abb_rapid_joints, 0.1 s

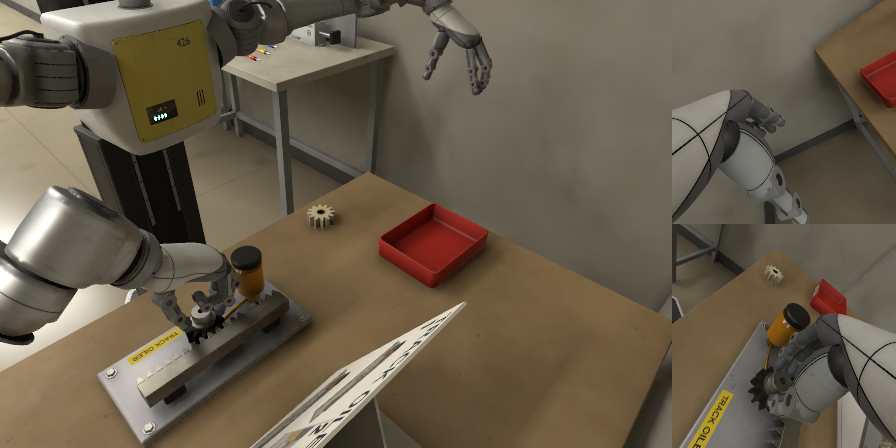R joints 94 83 -112 91 -31 53 97, 577 -328 76, -1 -1 -100, 17 99 -2, 31, tips 15 27 134, 26 74 135, 7 74 136, -11 43 71. L joints 58 85 -37 123 74 -80 54, 607 364 211, 0 0 -100, -100 0 0, 104, tips 9 10 133, 25 -112 135, 7 -113 135, -11 -113 131. Torso joints 621. Base. Camera 967 -545 542, -47 64 -61, 80 60 1
T_ROB_R: MoveAbsJ [93.6,82.9,-112.4,91.4,-31.1,53.3,96.7], vmax, fine, tool0;
T_ROB_R: g_MoveTo 31.4;
T_ROB_R: Set_thumb [14.7,26.8,134.1];
T_ROB_R: Set_index [25.9,74.5,135.1];
T_ROB_R: Set_middle [6.5,74.3,135.5];
T_ROB_R: Set_ring [-10.8,43.2,71.3];
T_ROB_L: MoveAbsJ [58.1,84.5,-36.6,123.3,73.9,-80.1,54.0], vmax, fine, tool0;
T_ROB_L: g_MoveTo 103.7;
T_ROB_L: Set_thumb [8.8,9.9,133.1];
T_ROB_L: Set_index [24.9,-112.5,134.8];
T_ROB_L: Set_middle [6.5,-112.5,135.3];
T_ROB_L: Set_ring [-11.4,-113.2,131.3];
Set_torso [620.6];
Set_base [0.0,0.0,0.0];

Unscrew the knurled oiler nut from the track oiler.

T_ROB_R: MoveAbsJ [98.9,87.7,-118.6,100.1,-37.5,36.0,119.9], vmax, fine, tool0;
T_ROB_R: Set_thumb [14.3,26.5,134.1];
T_ROB_R: Set_middle [6.0,74.6,135.5];
T_ROB_R: Set_ring [-10.8,43.2,71.4];
T_ROB_L: MoveAbsJ [58.1,84.4,-36.7,123.2,73.7,-80.2,54.0], vmax, fine, tool0;
Set_base [0.2,-0.1,0.0];
